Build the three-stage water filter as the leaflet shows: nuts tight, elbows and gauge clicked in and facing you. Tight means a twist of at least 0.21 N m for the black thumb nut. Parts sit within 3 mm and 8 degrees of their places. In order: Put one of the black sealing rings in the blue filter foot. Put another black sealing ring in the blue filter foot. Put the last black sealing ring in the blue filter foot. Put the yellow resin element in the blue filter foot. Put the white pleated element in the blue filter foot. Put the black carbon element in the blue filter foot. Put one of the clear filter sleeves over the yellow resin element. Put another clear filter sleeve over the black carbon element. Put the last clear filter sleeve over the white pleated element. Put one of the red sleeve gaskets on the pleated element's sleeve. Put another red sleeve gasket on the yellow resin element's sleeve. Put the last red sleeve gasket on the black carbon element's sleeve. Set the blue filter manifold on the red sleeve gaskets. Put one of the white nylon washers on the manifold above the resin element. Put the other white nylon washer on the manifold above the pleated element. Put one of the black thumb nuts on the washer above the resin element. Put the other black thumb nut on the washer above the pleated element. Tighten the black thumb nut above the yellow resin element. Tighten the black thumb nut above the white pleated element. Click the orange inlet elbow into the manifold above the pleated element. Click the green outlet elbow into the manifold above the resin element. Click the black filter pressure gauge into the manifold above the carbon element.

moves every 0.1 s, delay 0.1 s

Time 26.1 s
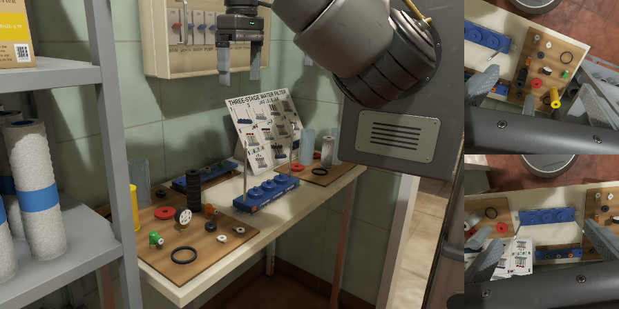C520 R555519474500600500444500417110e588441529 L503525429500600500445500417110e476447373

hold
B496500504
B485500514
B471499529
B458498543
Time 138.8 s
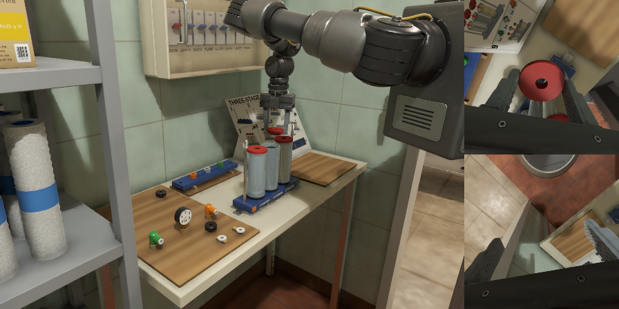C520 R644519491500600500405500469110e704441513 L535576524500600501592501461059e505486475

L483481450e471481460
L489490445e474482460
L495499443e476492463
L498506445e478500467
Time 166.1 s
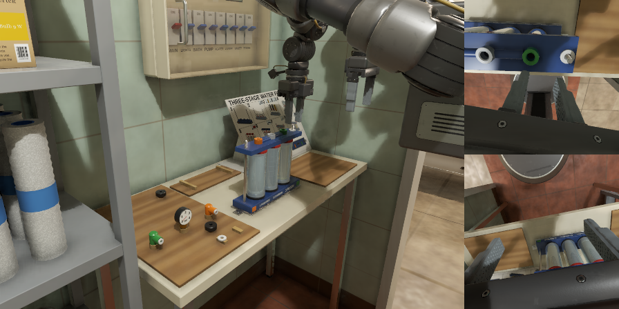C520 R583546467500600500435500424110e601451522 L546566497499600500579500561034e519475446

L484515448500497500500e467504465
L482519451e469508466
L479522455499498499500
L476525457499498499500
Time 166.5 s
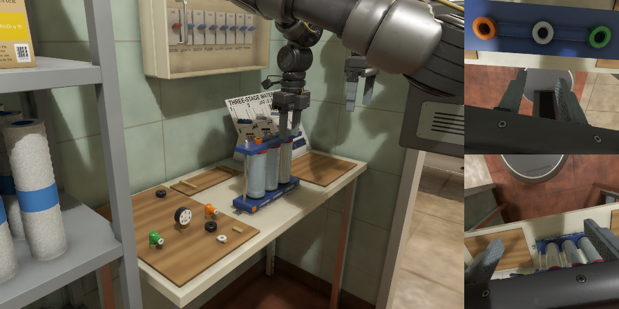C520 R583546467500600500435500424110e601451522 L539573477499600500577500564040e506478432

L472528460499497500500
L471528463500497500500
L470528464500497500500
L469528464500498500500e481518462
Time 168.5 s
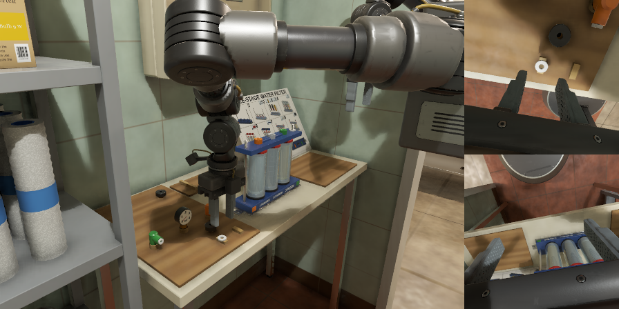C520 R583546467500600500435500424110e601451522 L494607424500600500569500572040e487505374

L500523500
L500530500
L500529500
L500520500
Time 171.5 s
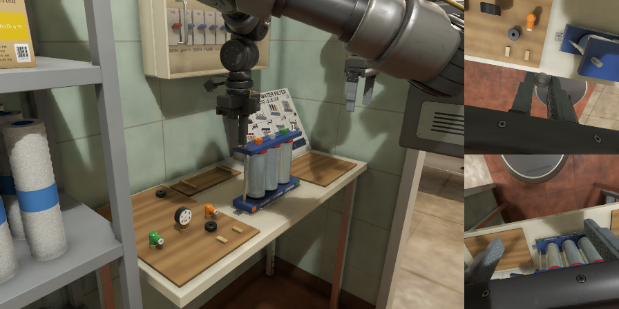C520 R583546467500600500435500424110e601451522 L505566454500600500569501572021e494476401

L512504537
L508509522
L503508508
hold
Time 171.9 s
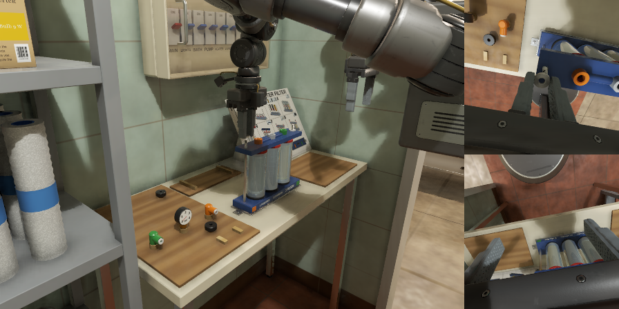C520 R583546467500600500435500424110e601451522 L510568468500600499569501572021e497478412

hold
L500500500
hold
L500501501
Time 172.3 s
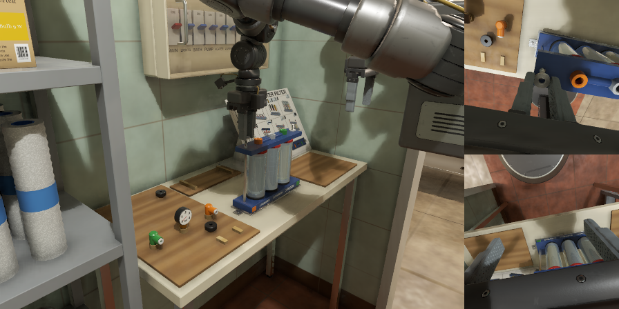C520 R583546467500600500435500424110e601451522 L510568468500600500569500572021e497478412

L500503500
L499504500
L500505500
L500506500
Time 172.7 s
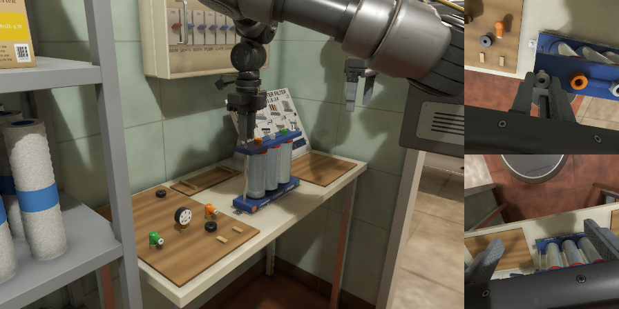C520 R583546467500600500435500424110e601451522 L509569468500600500569500572021e496479413

L500506500
L500507500
L500506500
L500506500
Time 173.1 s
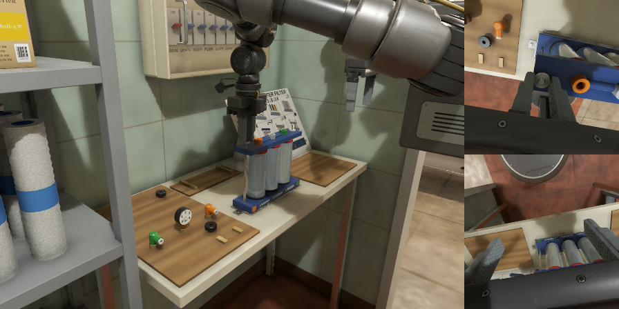C520 R583546467500600500435500424110e601451522 L509572468500600500569501572021e496481413

L500506500e501501503
L500506500
L501505501
L500504500
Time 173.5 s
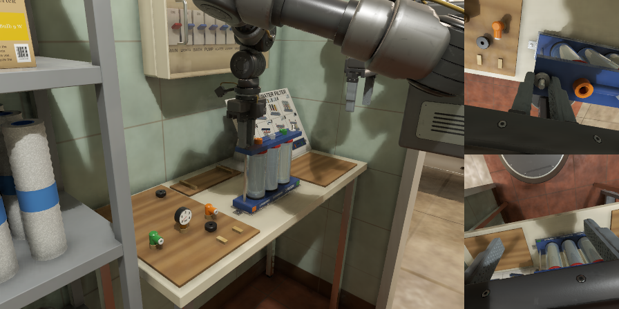C520 R583546467500600500435500424110e601451522 L509574468500600499569501572021e496482414

L500502500
L500501500
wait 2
L500500500500500500515
L500500500500500500513
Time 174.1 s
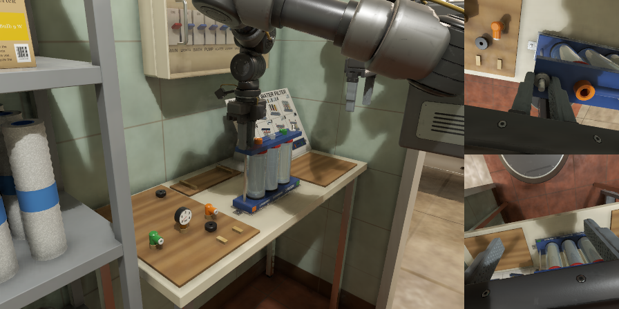C520 R583546467500600500435500424110e601451522 L509575468500600500569501572021e496482414

hold
hold
L501498500
L501489500
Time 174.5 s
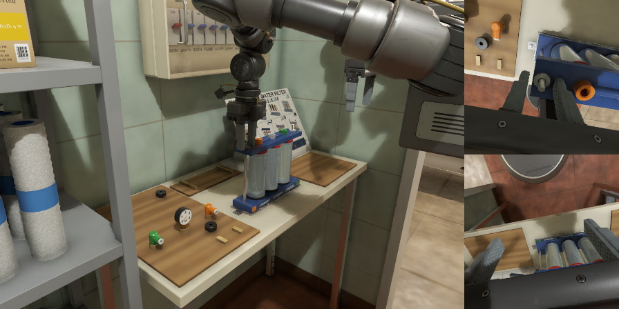C520 R583546467500600500435500424110e601451522 L509575468500600500569500572034e496482414

L499481501
L495479502
L490486505
L477499509502500502500
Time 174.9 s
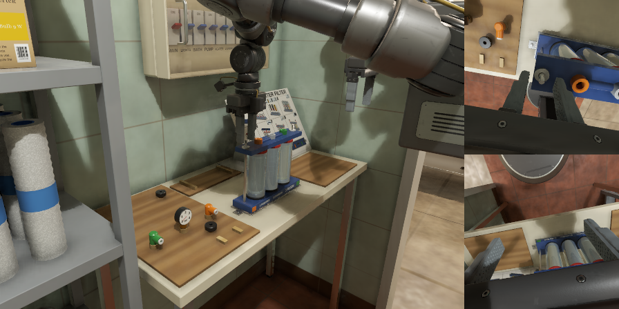C520 R583546467500600500435500424110e601451522 L508568469500600500569500572034e497478413

L465513514503500503512
L458524515503500503500
L456530516503500503500
L458535514503500504500
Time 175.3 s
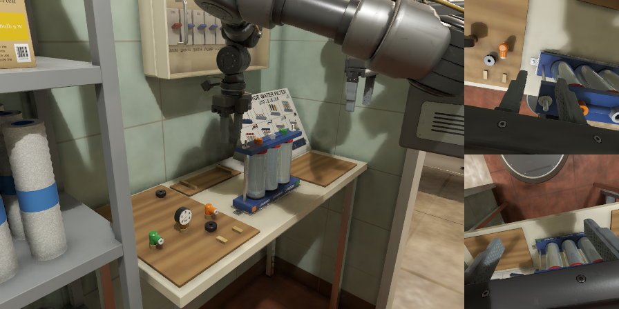C520 R583546467500600500435500424110e601451522 L494574474497600503569500572046e496484415

L461537513504500504500e498525511
L462539510504500504500
L461538509504500505500
L459537507504500505500
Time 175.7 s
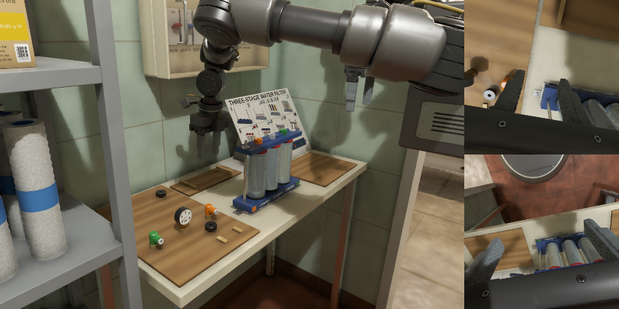C520 R583546467500600500435500424110e601451522 L478589479492599507569500572046e495495420

L457536506504500504500
L455534505504500504500
L455533504504500504500e504538512
L456531503504500504500e507539515
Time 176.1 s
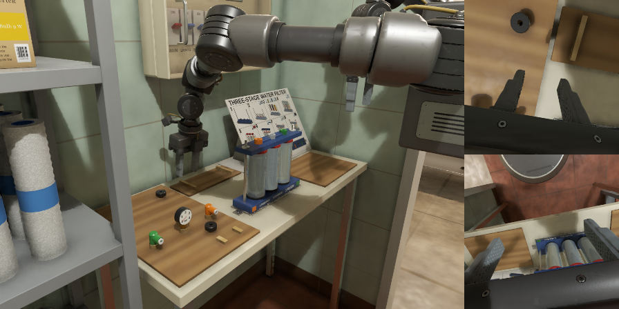C520 R583546467500600500435500424110e601451522 L461603482487598512569500572046e496509425

L460528503504500504500e511540517
L469520503503500504500e513534517
L481513502
L491506501
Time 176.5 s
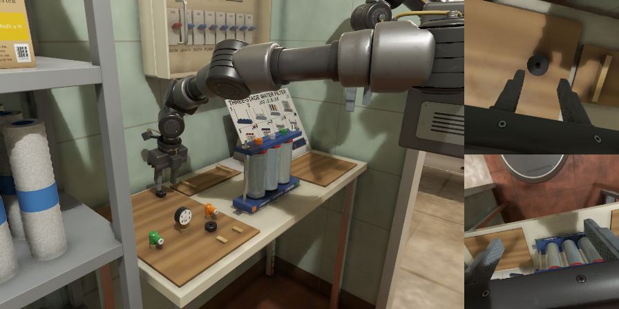C520 R583546467500600500435500424110e601451522 L447613483483597516569500572046e501523432

hold
hold
L500500500
hold
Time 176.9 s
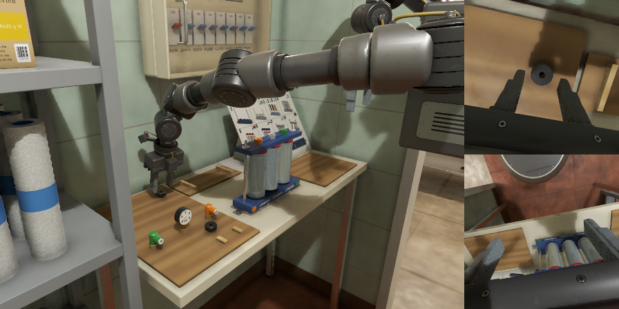C520 R583546467500600500435500424110e601451522 L445614483483597517569500572046e502524433

L500504501
L499511502
L498516502
L497515503
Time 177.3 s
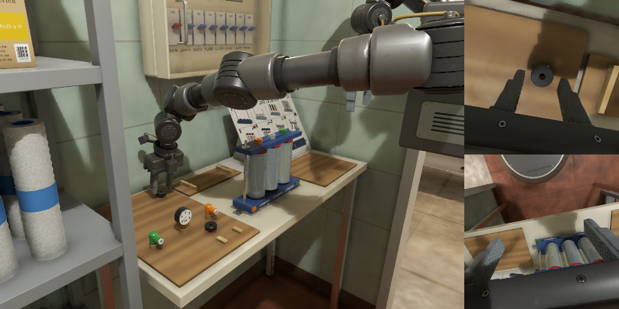C520 R583546467500600500435500424110e601451522 L445617483483597517569500572046e505529436

L498510503
hold
hold
L500500500500500500475
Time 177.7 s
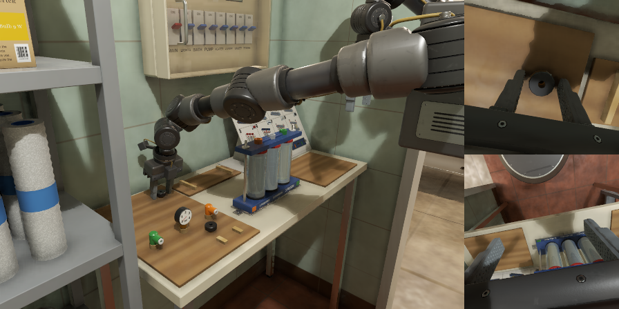C520 R583546467500600500435500424110e601451522 L444620484483597517569500572046e509534439

hold
L501500500
hold
hold
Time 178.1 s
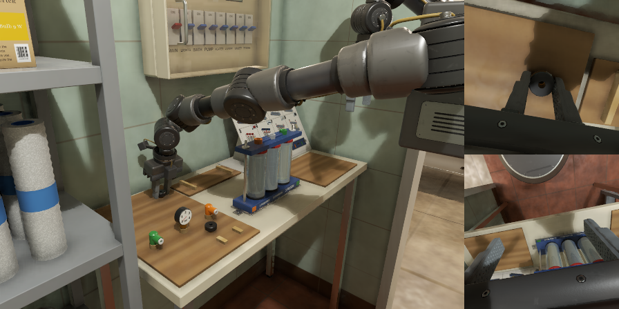C520 R583546467500600500435500424110e601451522 L444620484483597517569500572030e509534439

hold
L500491500
L503484502
L514485510
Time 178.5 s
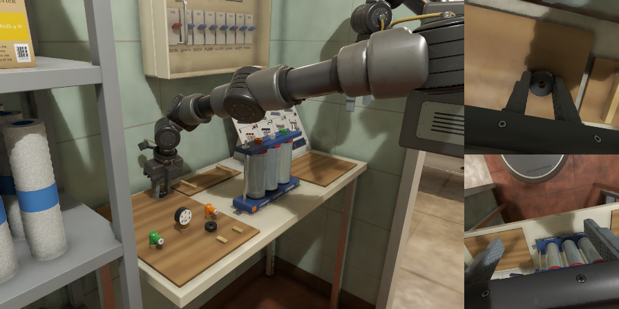C520 R583546467500600500435500424110e601451522 L444618484482597517569500572029e507530438

L529493518500500500500
L540497526
L546498530
L549497532
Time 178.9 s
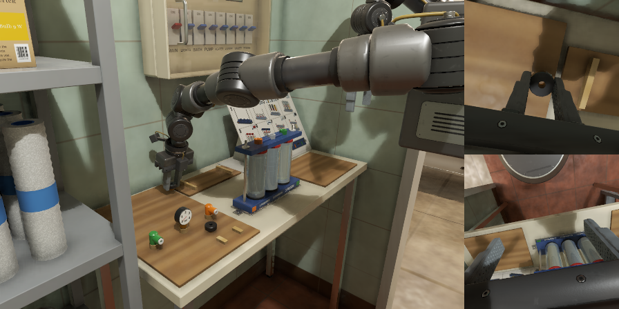C520 R583546467500600500435500424110e601451522 L456616492482597517569500572029e504523435

L550494531
L548486529
L546478527
L543469524
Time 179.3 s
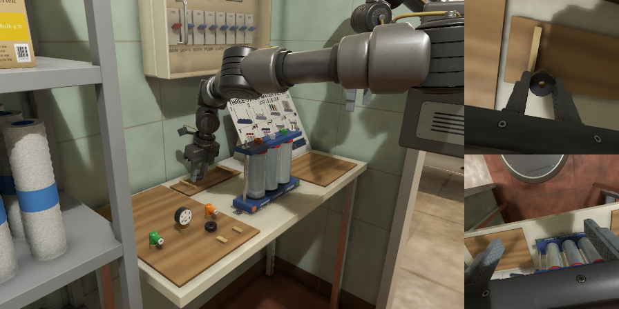C520 R583546467500600500435500424110e601451522 L476612504482597517569500572029e506519439

L541464520
L538459516
L537457512
L538456510
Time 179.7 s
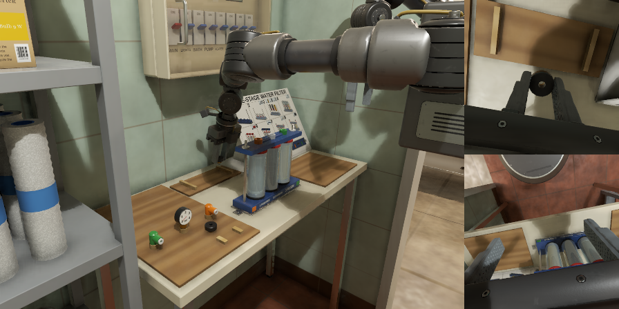C520 R583546467500600500435500424110e601451522 L493597512482597517569500572029e508509443

L539457508
L542459506e511462508
L544463503e516454510
L548467502e520454511
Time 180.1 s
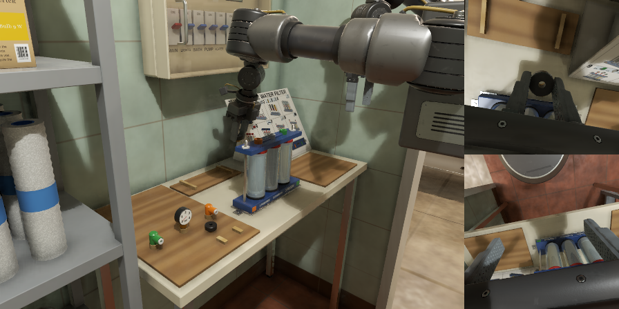C520 R583546467500600500435500424110e601451522 L509580515482597517569500572029e512494446

L551472500e522460511
L553476499e524467513
L555479499e527469513
L555485499e527477514
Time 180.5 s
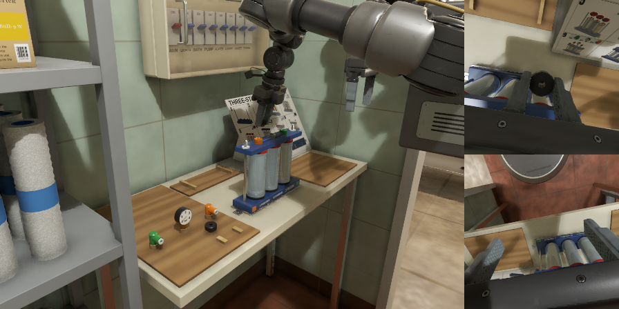C520 R583546467500600500435500424110e601451522 L530568515482597517569500573029e522480451

L553490498e526485515
L540499498
L523506499
L509507500
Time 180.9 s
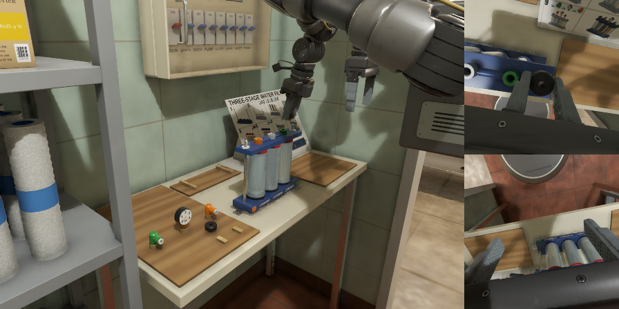C520 R584546467500600500435500424110e601451522 L548565514482597517569500573029e530476456

L503503500
hold
hold
hold
